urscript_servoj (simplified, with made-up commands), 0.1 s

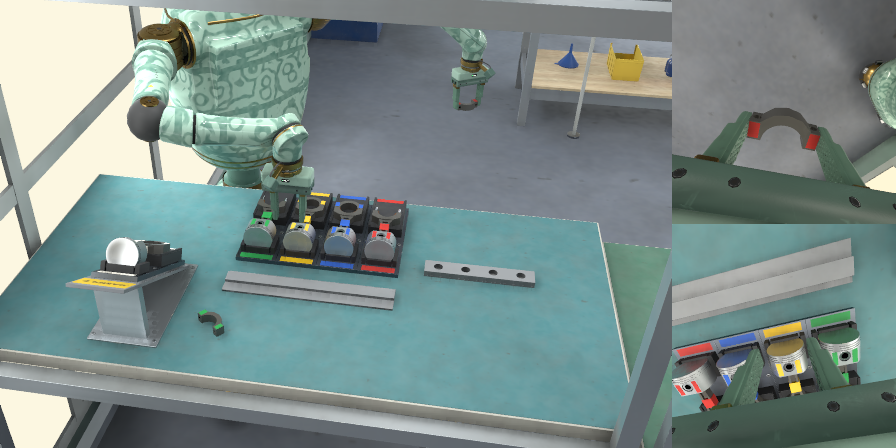R joints 88 40 -94 97 115 -100 -41, 480 -193 161, -1 0 -100, -77 -64 0, 50. L joints 49 92 -93 57 140 -61 -50, 204 745 53, 1 0 -100, -32 -95 0, 71. Torso joints 398. Base. Camera 1663 -1069 1152, -62 54 -57, 65 76 1
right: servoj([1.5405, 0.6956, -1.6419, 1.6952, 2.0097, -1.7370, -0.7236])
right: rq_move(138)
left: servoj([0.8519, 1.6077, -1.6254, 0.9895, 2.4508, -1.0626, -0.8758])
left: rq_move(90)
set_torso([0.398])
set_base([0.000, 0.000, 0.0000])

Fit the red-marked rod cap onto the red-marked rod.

right: servoj([1.5402, 0.6968, -1.6417, 1.6962, 2.0093, -1.7366, -0.7240])
left: servoj([0.8558, 1.6208, -1.6170, 1.0248, 2.4233, -1.0582, -0.8728])
left: rq_move(127)
set_base([0.000, 0.000, 0.0004])
